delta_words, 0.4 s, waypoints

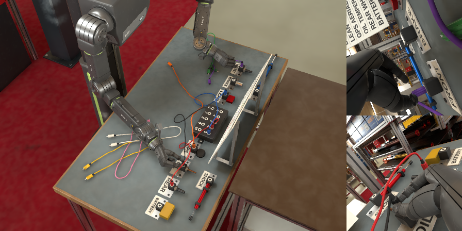R -8 1332 822, 93 32 -18, -19 0 -98, 0, tips 14 31 105, 13 50 106, 6 37 54, -9 36 48, -18 35 44. L 267 1323 1389, 89 41 22, -24 1 97, 13, tips 13 -22 105, 13 -57 105, 6 -37 62, -8 -34 55, -18 -33 50. Base. Camera 1381, -2 78 63, 100 3 0

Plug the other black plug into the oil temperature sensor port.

R down 3 tipaway 0t498515494i503483493m500500500r500499501l500500501 L right 0 open 1t500500500i499501501m500500500r500500500l500500499 B500501500
